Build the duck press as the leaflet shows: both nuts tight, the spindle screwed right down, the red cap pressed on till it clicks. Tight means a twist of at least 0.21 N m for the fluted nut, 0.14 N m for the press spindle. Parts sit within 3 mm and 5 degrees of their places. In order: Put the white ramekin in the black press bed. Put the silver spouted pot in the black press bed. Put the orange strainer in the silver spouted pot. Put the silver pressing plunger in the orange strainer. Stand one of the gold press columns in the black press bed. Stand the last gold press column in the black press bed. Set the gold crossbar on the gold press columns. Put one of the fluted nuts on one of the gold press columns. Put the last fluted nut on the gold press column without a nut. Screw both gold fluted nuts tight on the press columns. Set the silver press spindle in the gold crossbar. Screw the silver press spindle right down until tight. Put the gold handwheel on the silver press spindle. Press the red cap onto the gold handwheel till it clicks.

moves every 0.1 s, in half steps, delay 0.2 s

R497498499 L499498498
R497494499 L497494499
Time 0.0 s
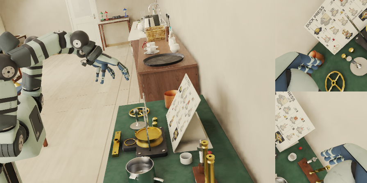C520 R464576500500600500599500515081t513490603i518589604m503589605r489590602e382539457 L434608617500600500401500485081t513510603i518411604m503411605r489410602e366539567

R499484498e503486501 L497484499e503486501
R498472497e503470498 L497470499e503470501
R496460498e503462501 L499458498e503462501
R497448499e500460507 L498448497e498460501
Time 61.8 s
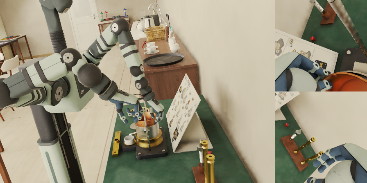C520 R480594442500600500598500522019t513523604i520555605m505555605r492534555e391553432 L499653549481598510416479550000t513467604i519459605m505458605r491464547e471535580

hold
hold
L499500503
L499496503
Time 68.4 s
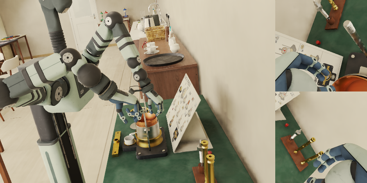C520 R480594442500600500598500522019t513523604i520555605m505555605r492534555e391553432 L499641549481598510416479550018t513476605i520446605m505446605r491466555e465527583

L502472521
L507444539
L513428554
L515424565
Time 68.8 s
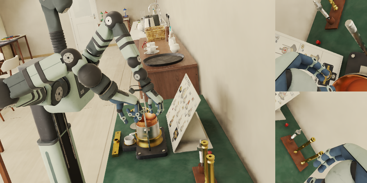C520 R480594442500600500598500522019t513523604i520555605m505555605r492534555e391553432 L500637551481598510416479550018t513476605i520446605m505446605r491466555e462523588

L515426565
L516428566
L517432571499502498500
L517436578497504495500
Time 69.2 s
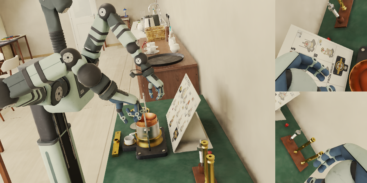C520 R480594443500600500598500522019t513523604i520555605m505555605r492534555e391553432 L503621565482598509416479550018t513476605i520446605m505446605r491466555e453514603

L519438584495506493500
L519440584496506491500e455490555
L518450580496504491500e455482477
L516458569495504493500e470482428
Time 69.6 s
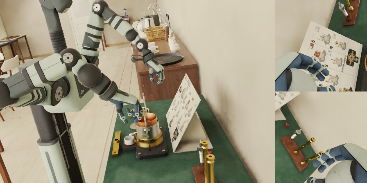C520 R480594443500600500598500522019t513523604i520555605m505555605r492534555e391553432 L508606584487599507417485554018t513476605i520446605m505446605r491466555e443511618

L515458565497504492500e486492451
L518458575497504492500e498498497
L521460590494506492500e507504522
L524470602493506493500e524510527
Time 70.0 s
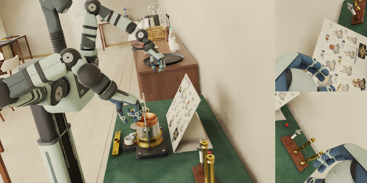C520 R480594442500600501598500522019t513523604i520555605m505555605r492534555e391553432 L511597597493600505418491556018t513476605i520446605m505446605r491466555e438508610

L522484596495504493500e537516523
L520498576495504493500e541518518
L515506553497504495500e539518515
L505504525e522510507
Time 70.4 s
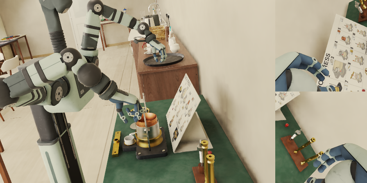C520 R480594443500600500598500522019t513523604i520555605m505555605r492534555e391553432 L517592618499600501420498560018t513476605i520446605m505446605r491466555e444511615

hold
hold
hold
L498500501
